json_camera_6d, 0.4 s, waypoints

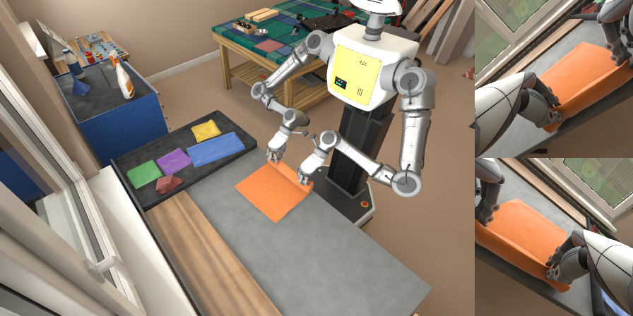R 196 11 1376, 5 71 70, -79 45 -41, 5, tips 16 35 136, 25 56 136, 7 57 136, -11 52 131. L 308 103 1276, 5 71 70, 79 -46 40, 7, tips 16 -34 136, 25 -57 136, 7 -58 136, -11 -52 131. Base. Camera 1061, -7 -69 -72
{"right": {"position": [0.196, 0.011, 1.376], "rotation": [0.607, 0.535, -0.587, -0.793, 0.455, -0.405], "gripper": 0.005, "thumb": [0.016, 0.035, 0.136], "index": [0.025, 0.056, 0.136], "middle": [0.007, 0.057, 0.136], "ring": [-0.011, 0.052, 0.131]}, "left": {"position": [0.308, 0.103, 1.276], "rotation": [-0.607, -0.538, 0.585, 0.793, -0.457, 0.403], "gripper": 0.007, "thumb": [0.016, -0.034, 0.136], "index": [0.025, -0.057, 0.136], "middle": [0.007, -0.058, 0.136], "ring": [-0.011, -0.052, 0.131]}, "base": [0.000, 0.000, 0.000]}

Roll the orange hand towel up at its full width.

{"right": {"position": [0.184, 0.018, 1.367], "rotation": [0.612, 0.537, -0.581, -0.752, 0.621, -0.219], "gripper": 0.000, "thumb": [0.019, 0.055, 0.130], "index": [0.023, 0.046, 0.133], "middle": [0.006, 0.050, 0.134], "ring": [-0.011, 0.052, 0.131]}, "left": {"position": [0.297, 0.108, 1.269], "rotation": [-0.613, -0.534, 0.582, 0.751, -0.622, 0.220], "gripper": 0.000, "thumb": [0.018, -0.053, 0.130], "index": [0.024, -0.050, 0.133], "middle": [0.006, -0.053, 0.134], "ring": [-0.011, -0.051, 0.131]}, "base": [0.000, 0.000, 0.000]}
